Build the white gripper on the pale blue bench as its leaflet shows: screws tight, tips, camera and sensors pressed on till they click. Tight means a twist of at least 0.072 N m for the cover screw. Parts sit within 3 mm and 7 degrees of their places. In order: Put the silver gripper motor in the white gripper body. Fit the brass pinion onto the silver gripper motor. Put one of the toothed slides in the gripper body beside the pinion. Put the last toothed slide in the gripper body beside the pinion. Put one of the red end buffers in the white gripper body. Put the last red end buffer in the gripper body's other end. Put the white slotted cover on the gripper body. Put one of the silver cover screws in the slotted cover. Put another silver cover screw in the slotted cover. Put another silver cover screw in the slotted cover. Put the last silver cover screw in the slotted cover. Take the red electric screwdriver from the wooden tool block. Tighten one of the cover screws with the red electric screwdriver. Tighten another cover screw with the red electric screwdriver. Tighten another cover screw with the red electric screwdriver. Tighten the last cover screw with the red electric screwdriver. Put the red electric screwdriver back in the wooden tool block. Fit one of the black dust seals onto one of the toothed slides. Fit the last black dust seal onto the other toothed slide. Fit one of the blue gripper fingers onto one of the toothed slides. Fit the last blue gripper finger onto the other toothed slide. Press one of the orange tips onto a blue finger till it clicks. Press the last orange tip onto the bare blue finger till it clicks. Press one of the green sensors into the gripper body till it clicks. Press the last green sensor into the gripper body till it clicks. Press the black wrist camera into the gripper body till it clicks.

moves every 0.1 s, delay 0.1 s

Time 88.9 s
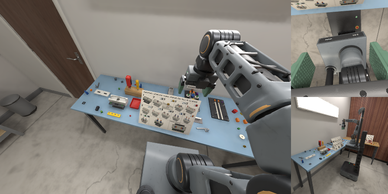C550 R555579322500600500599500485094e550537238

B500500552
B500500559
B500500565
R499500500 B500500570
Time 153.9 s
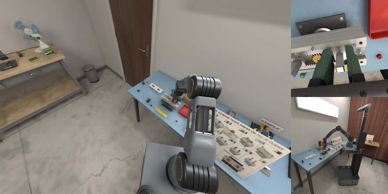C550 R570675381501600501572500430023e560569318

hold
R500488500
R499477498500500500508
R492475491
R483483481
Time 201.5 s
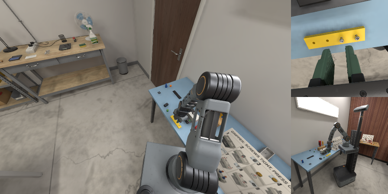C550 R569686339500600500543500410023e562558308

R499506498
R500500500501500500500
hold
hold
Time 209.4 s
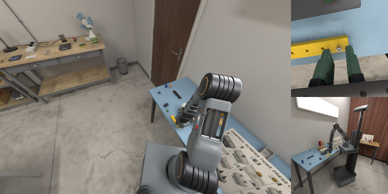C550 R574692332500600500544500410023e567561310

R507506503
hold
hold
R500500500500500500477
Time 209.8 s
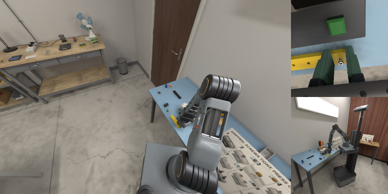C550 R577695334500600500544500410023e570564311

R500500500
hold
hold
hold
hold
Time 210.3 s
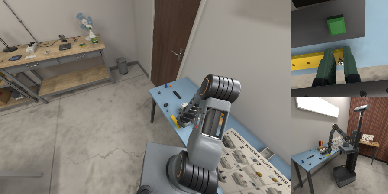C550 R577695334500600500544500410011e570564311

hold
hold
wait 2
R500488500
R500475500
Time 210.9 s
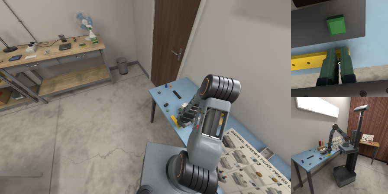C550 R577695334500600500544500410008e570564311

R502462500
R506457500
R519459502
R532467504
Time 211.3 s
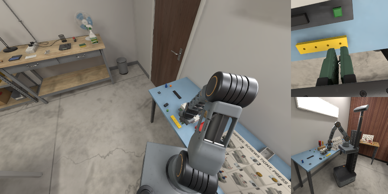C550 R579679334500600500544500410008e567554302

R542474506
R545478506
R543483506500500499500
R538490505
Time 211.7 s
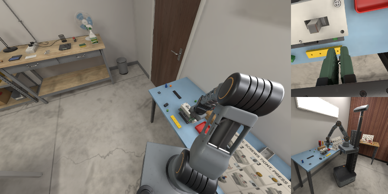C550 R596668336499600500543500410008e571549293

R523504503
R509514502
R500513501
hold
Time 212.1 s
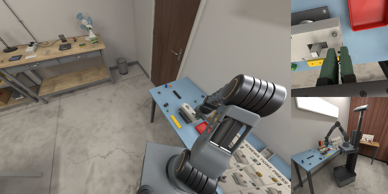C550 R604670338500600500544500410008e576552294

hold
hold
R500505501
R500509502
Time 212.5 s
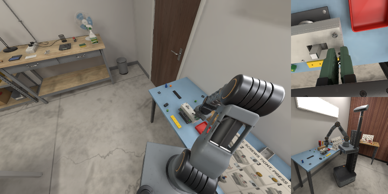C550 R604671338500600500544500410008e577552295

R500508502
hold
hold
hold
R500503499
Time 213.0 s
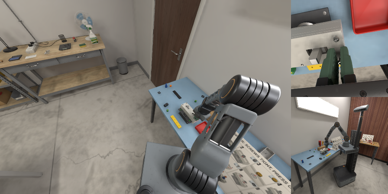C550 R604673338500600500544500410008e577554297

R500505499
hold
hold
hold
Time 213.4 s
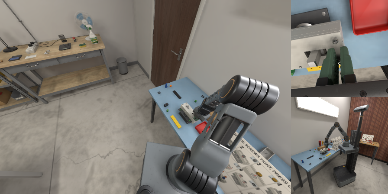C550 R604675338500600500544500410008e578555297

R500500500500500500514
R500500500500500500510
hold
hold
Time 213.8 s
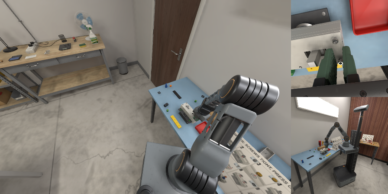C550 R604675338500600500543500410018e578555298

hold
hold
hold
hold
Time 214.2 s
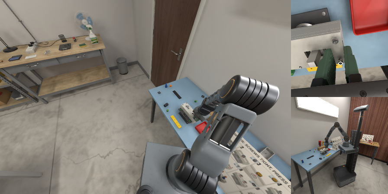C550 R604675338500600500543500410018e578555298

hold
R500486500
R501472500500497500540
R503467501498487501540
R507471503495477502540
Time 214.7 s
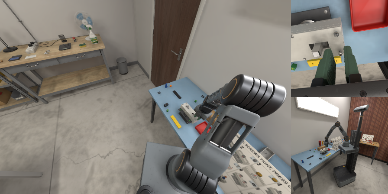C550 R604667338500600500547500412018e576552295

R510476505493470502540
R510478505492467502540
R510479505492467503533
R511480505493467503500
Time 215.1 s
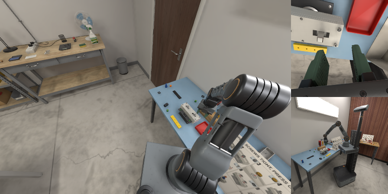C550 R608657340500600490580494440046e575550292

R511481505493467502500
R511480505493467502500
R512479506492467502500
R515480507493468502500
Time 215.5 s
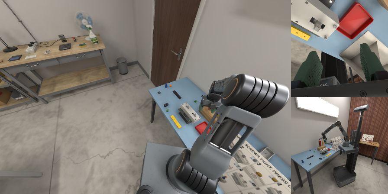C550 R612648342503598481598494484066e575550293

R520480509493468502500
R525480511493469502500
R534483516494473502500
R542487520495479502500
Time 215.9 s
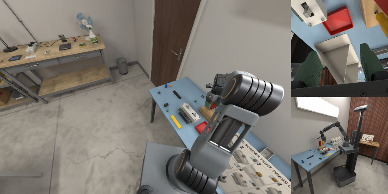C550 R621640346511596474596497529066e576552295

R547493522497487501500
R547498522
R538503518
R527506513
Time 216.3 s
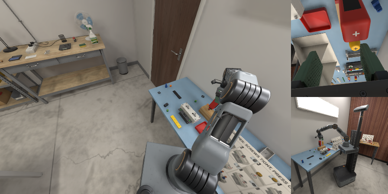C550 R640637355513595472590500544066e585563303

R514505507
hold
hold
hold
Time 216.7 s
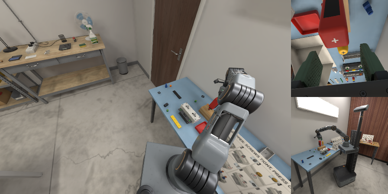C550 R645639358513595472590500544066e589570306

R498508502
R496515503501500499500
R497520503
R498519503
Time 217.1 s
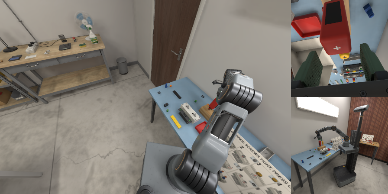C550 R644643359514595473590499544066e589570307

R499520503
R499519503
R499518502
R499516503
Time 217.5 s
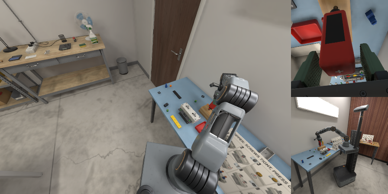C550 R644651360514595473590499544066e590573309

R499510502
hold
hold
R500500500500501500460
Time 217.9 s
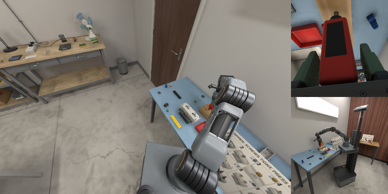C550 R643654360514595473590499544066e590576310

R500500500500501500460
R500500500500500500460
hold
hold
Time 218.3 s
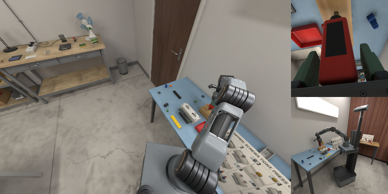C550 R643654360514595473590499543062e590576310

R500500500500500500460
R500500500500500500460
R500500500500500500460
R500500500500500500490
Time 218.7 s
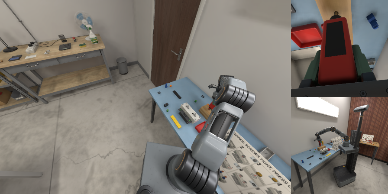C550 R643654360514595473590499543042e590576310

R500500500500500500490
R500500500500500500490
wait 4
R500489500
R499477500
R499468500
R500468500
R501469501
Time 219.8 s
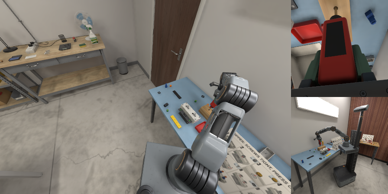C550 R643647360514595473590499543042e589573308

R498469499
R489471492
R478476485
R467480478
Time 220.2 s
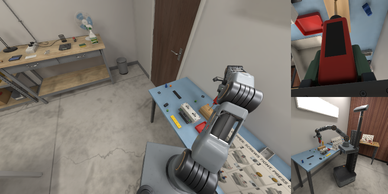C550 R641635359514595473590499543042e587567305

R461483473
R458485471
R458486471499500501500
R459487472
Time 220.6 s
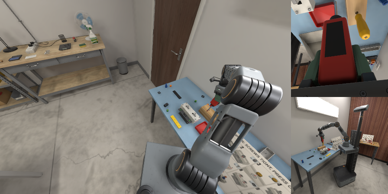C550 R627628349515595473590498544042e577552295

R462490475
R476502483
R490514493
R499514499
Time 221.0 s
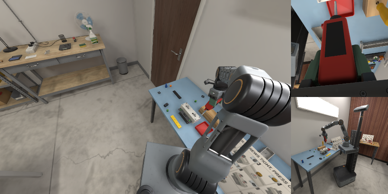C550 R613625339514595473590499544042e568544285

hold
hold
hold
R500504501
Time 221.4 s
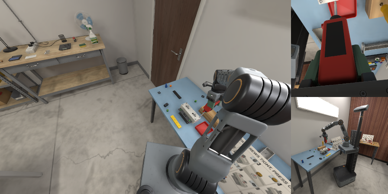C550 R612629338514595472590499543042e568544286

R499508501
R499510501
R500508500
R500508500
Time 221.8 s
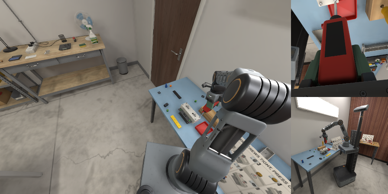C550 R612631339514595473590499543042e569545287

hold
hold
hold
hold
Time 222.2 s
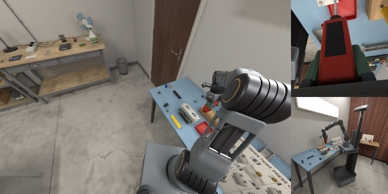C550 R612631339514595472590499544042e569545287

hold
R500508500
R500509499
hold
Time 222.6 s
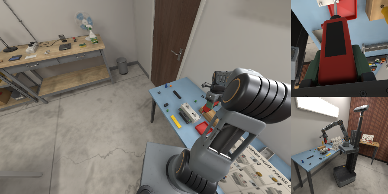C550 R612631339514595472590499544042e569545287

hold
hold
R500509499
hold
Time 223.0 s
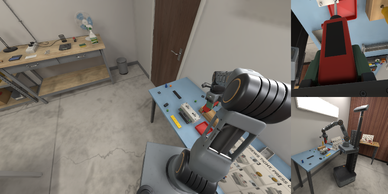C550 R612631339514595473590499544042e569545287

hold
R500509500
hold
hold
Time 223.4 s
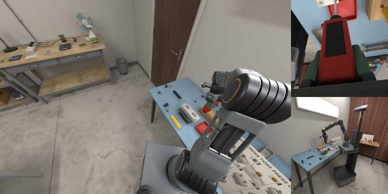C550 R612631339514595473590499544042e569545287

hold
hold
hold
hold
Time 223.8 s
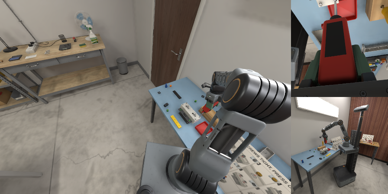C550 R612632339514595473590499544042e569545287

hold
hold
hold
hold
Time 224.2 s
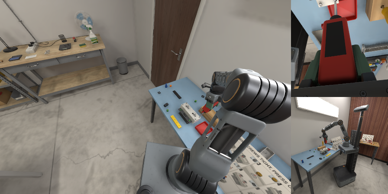C550 R612632339514595473590499544042e569545287

hold
hold
R500495499500502501500
R497483498
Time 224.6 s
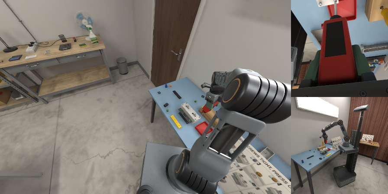C550 R612632339515595473589499545042e569545287

R483474491
R468469485
R468479485
R486511494
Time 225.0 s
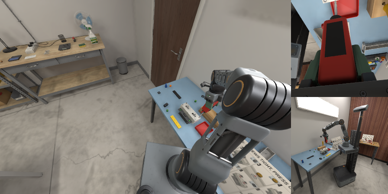C550 R606625336515595473590498544042e564541281

R499516501
hold
hold
R500499500
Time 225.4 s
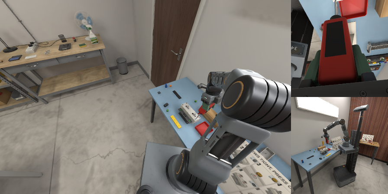C550 R602629334514595472590500544042e563541281

hold
hold
R500503500
R501508500
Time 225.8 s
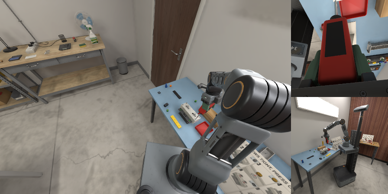C550 R602629334514595472590500544042e563541280

R501510500
R500509500
R500509500
hold
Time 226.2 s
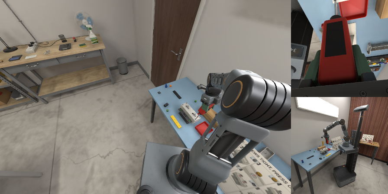C550 R603631335514595473590499544042e564542282

hold
hold
hold
hold
